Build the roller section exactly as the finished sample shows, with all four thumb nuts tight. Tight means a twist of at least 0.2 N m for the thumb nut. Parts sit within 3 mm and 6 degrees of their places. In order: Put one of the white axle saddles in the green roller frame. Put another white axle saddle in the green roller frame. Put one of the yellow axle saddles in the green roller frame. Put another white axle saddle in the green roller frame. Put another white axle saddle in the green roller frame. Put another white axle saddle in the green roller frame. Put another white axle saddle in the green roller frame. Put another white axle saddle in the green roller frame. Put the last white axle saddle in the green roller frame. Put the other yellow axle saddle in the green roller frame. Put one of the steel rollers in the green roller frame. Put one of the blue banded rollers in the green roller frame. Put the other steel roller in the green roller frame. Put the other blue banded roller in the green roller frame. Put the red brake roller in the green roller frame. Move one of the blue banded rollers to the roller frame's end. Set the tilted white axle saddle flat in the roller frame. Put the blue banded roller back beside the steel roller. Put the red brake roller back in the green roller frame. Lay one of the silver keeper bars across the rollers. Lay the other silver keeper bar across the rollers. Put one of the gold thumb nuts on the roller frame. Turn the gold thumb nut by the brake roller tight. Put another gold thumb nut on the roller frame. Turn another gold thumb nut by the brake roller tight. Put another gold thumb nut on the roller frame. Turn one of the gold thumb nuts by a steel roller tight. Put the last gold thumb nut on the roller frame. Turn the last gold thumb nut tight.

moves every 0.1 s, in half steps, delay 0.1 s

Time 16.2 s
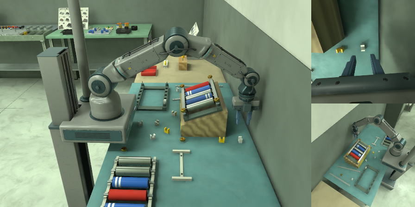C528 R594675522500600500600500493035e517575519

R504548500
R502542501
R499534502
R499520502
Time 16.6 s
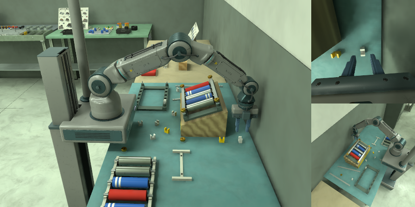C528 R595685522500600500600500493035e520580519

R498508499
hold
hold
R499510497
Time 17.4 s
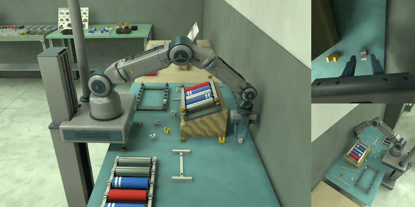C528 R594693521500600500600500494035e521584518

R500516500
R500508500
R500502500
hold
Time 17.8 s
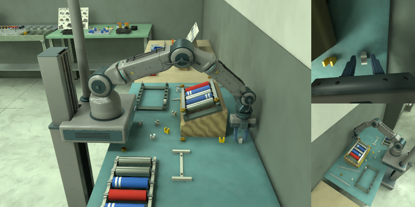C528 R594697522500600500600500494035e522586518

R500498500500500500472
hold
hold
hold
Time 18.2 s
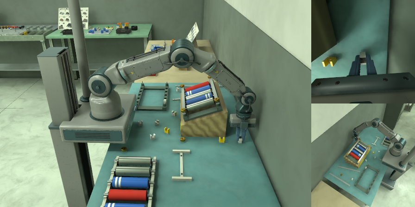C528 R594697522500600500600500494013e522586518

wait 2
R501468498
R501432498
R498402499
R493392501
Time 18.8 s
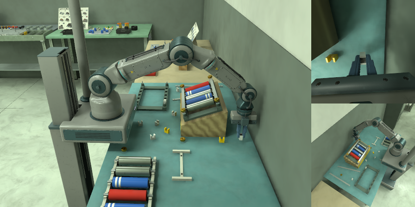C528 R594690521500600500600500494013e521582518

R495386506
R492388512
R485394526
R474402543
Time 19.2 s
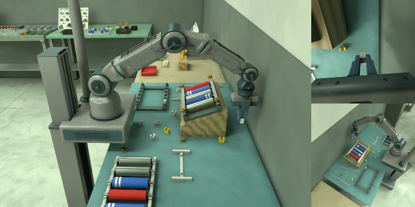C528 R593666523500600500600500494013e513569519

R465414558
R457428570
R449444577
R442454583
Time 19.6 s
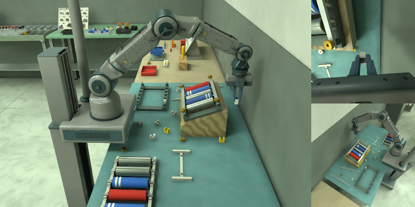C528 R586647534500600500600500494013e504556524

R436462585
R433470587
R429478590
R428484592
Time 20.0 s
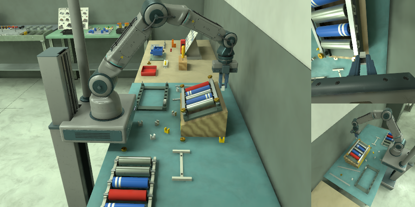C528 R573639553500600500600500494013e494546532

R431490591
R434494590
R437500592500502500500
R437504592
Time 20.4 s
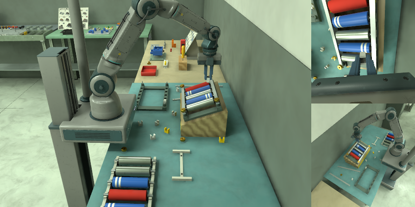C528 R558637572500600500600500494013e485541539

R437508592
R436510589
R436514589
R440516591
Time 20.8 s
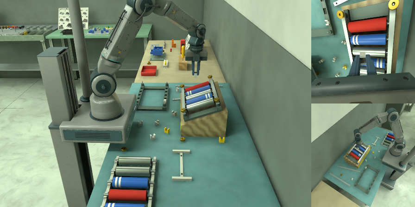C528 R544638592500600500600500493013e481539546

R440522591
R438528590
R435534588
R434538586
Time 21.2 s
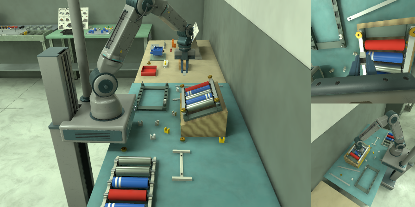C528 R531643611500600500600500493013e480540555

R440546582
R445556580
R448568575
R450578567
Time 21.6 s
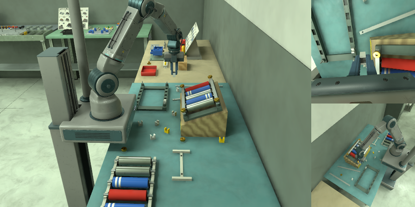C528 R518653629500600500600500493013e481545567

R459588558e507546568
R468594547
R479596534
R489592519
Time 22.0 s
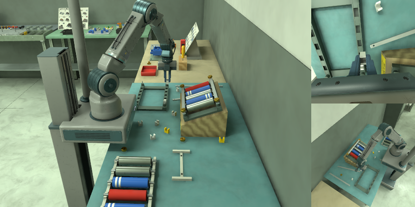C528 R509671642500600500600500493013e483555581

R495574506
R496552503
R498526499
hold
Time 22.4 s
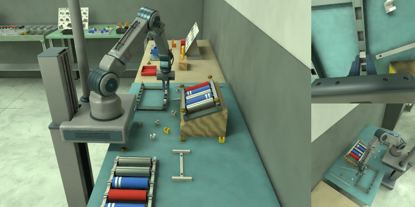C528 R508688645500600500600500493013e486564589

hold
hold
R498504499
R496508500
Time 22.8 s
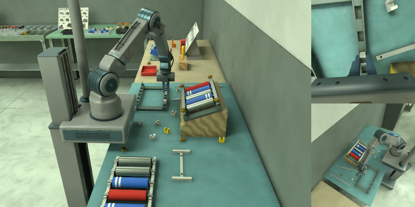C528 R508689645500600500600500493013e487565589

R496510500
R497508501
R501506498
R501506498
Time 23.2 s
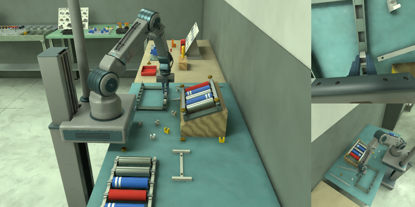C528 R507690645500600500600500493013e487566590

R500512500
R499512502
R497508501
hold
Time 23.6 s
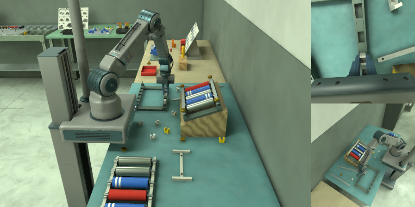C528 R507692645500600500600500493013e487567591

hold
R497500501501500503515
R499500502502500501512
R500502500500500500500
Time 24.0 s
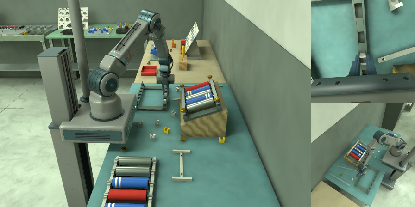C528 R507693645500600500600500493021e487567591

hold
R501494498
R500466500
R498434499
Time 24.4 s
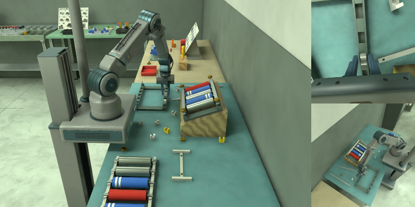C528 R507692645500600500600500493025e487567591

R501406498
R505392498500502500519
R504388497
R498392490
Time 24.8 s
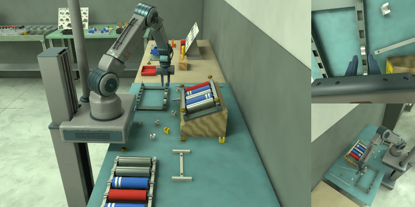C528 R507674645500600501600500492025e483557584

R497406465502500501500
R496424436
R495450411504500500500
R493470401504500500500
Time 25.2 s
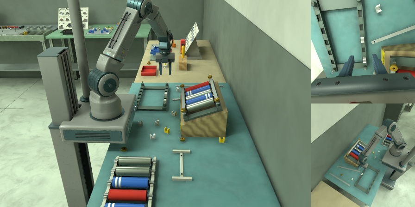C528 R507654638500600502600500492044e477545571

R494482395504500500500
R498488390504500500500
R506494387504500500500
R514498389506500501500
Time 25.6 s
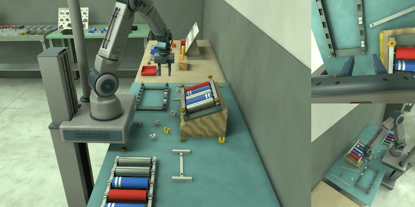C528 R506649615501600506600499492044e468535555

R522496391506500501500
R528492389506500501500
R532496389506500501500
R536502393507500499500
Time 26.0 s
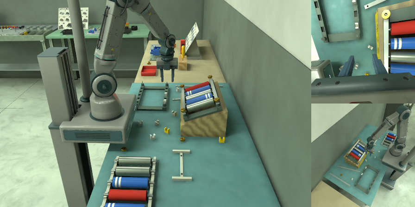C528 R510648592501599511600500492044e460530543

R546502400507500499500
R554500402505500498500
R561502403505500498500
R566504405507500499500
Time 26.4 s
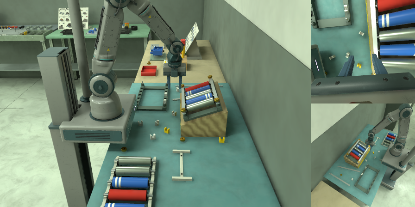C528 R519648570501599516600500492044e460530536

R571502410506500501500
R572500415506500501500
R578496422507502499500
R583494429505502498500
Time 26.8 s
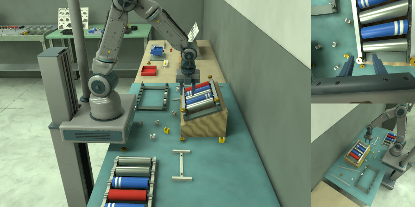C528 R534649550501598522600501492044e468532528

R584498432505500498500
R585504435505500498500
R591510437505500498500
R594518444504500500500
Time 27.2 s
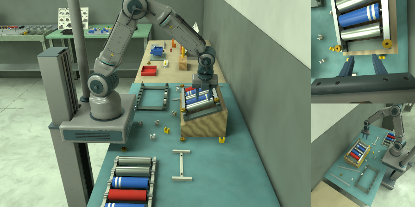C528 R552648535502597526600500492044e480539520

R591536455504500500500
R578558463504502497500e572562475
R544586477
R512606495
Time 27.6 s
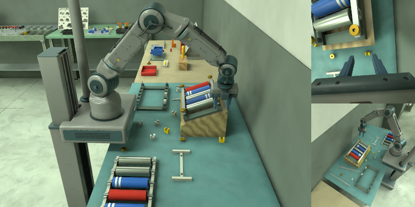C528 R571656525502596529600501492044e496551512

R497610501
R498602499500500500500
R498584499
R500560500
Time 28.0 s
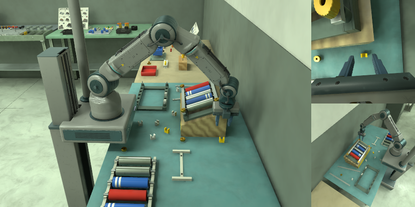C528 R572678523502595530600500491044e506563508

R499530502
hold
hold
hold
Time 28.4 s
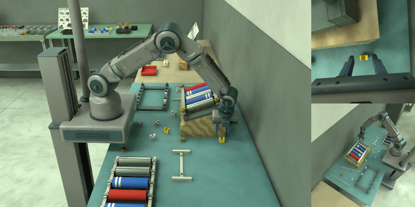C528 R572687524502595530600500491044e509567507

hold
R499516497500502500500
R500532496500504500500
R501540494
R503540495
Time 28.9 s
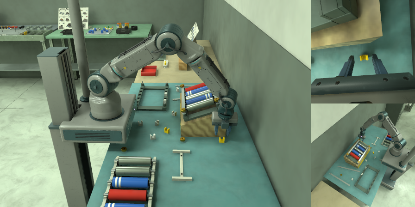C528 R572690523503595530600500490044e510569507

R499530497
R499516497
R501504498
hold
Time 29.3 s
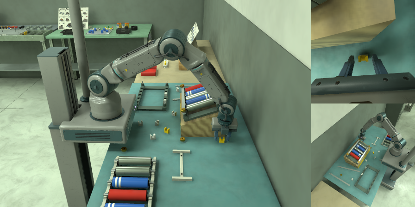C528 R572696522503595530599500490044e512574505

R500500500
R500500500500500500471
hold
hold
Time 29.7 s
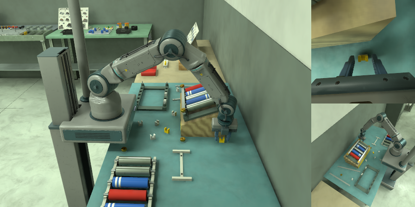C528 R572696522503595530599500490027e513574505

hold
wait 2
R500470500500500500490
R500436500
R498408499e465442516
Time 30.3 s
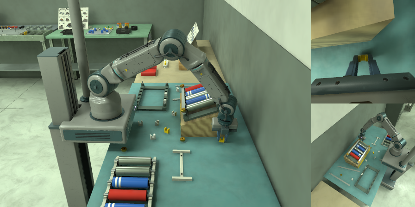C528 R572694522503595530599500490023e512572505

R498396499e459438520
R498388499e455438518
R494388504500496500500e452442517
R471400515500490500500e447442517
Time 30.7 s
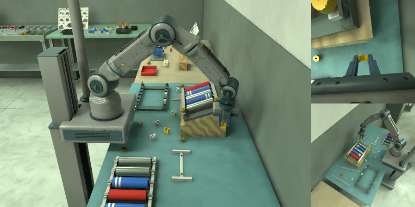C528 R572673522503596529599500490023e503559509

R444418528502484501500e439440519
R421442539502480501500
R407464548499480502500
R402476555499478502500
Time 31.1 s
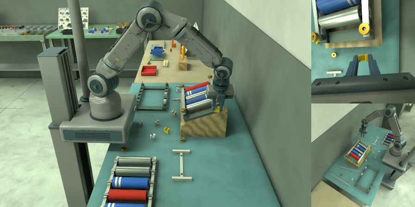C528 R562655527501595530600499500023e490546513

R401480561502476501500
R400486565502476501500
R402490568499474502500
R409492573499472502500
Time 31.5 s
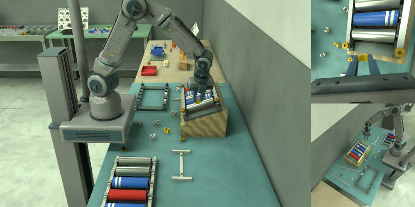C528 R541650540496595530599499516023e476537519

R416494577500472500500
R423496580502470501500
R427496582502468501500
R434500586499468502500
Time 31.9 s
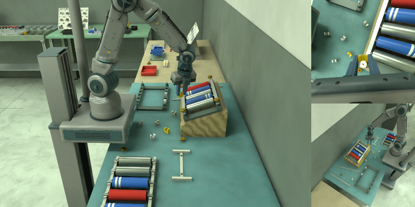C528 R522649557490596528593500537023e467532526

R436500589500468500500
R443500590502466501500
R447500590502466501500
R452502594500466500500
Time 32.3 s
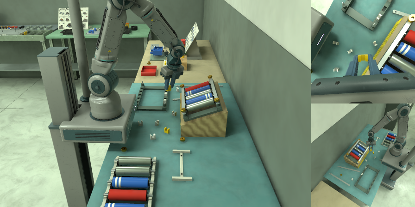C528 R509649575483596524581500558023e463530532

R458504600500466500500
R469504605502466501500
R479504608502466501500
R487502609502468501500
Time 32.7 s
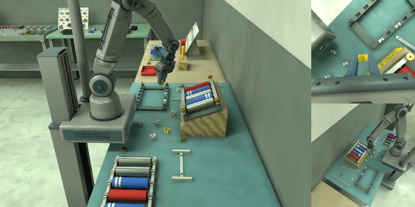C528 R500650597477596519564500577023e470533539

R492500612500470500500
R496498609500470500500
R497498607500472500500
R504498606503474499500
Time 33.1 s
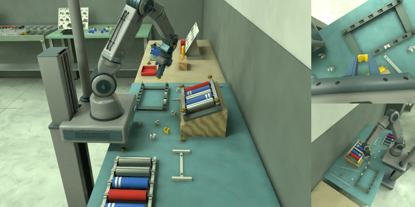C528 R498650620473595512544501590023e482540550

R514498607503476499500e537550576
R523502607500478500500
R527508604500478500500
R531516604503480499500
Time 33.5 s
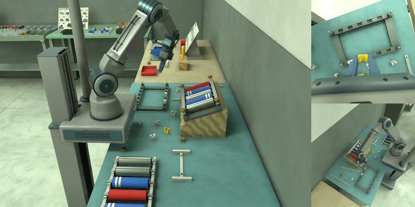C528 R500650643471595507527501596023e491551566

R532522603503480499500
R528540594501482498500
R520560577500484500500
R512586544
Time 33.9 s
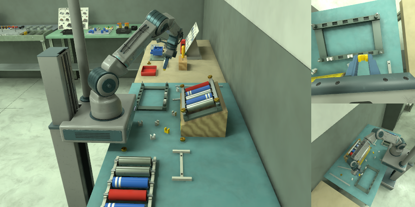C528 R507655665470595503512501599023e496570585

R505604512
R501606498503500499500
R501598498
R501578498
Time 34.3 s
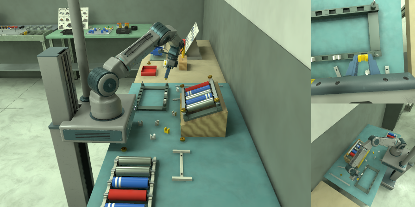C528 R508675670470595502508500600023e500585593

R502556496
R502528496
hold
hold
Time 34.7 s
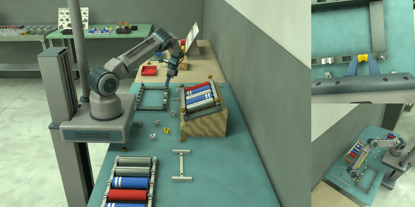C528 R509688670470595502508500600023e501591594

hold
hold
R502504501
R503510504
R501512503
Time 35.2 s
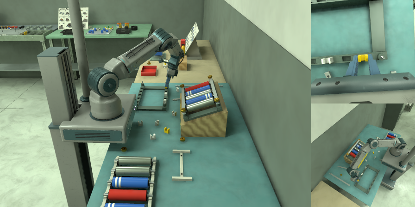C528 R509688670470595503508500600023e502592594

R499508502
R502506501
R504508502
R501512503
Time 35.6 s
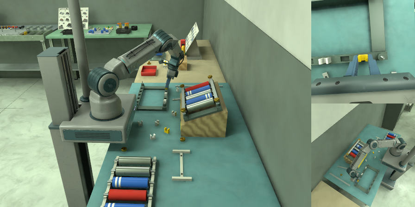C528 R509690671470595502508500600023e502593595

R499512502
hold
hold
hold
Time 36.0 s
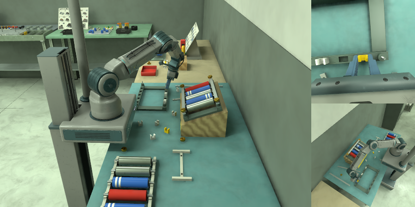C528 R509692671470595502507500600023e502595596

R500500500500500500515
R500500500500500500512
hold
R500500500
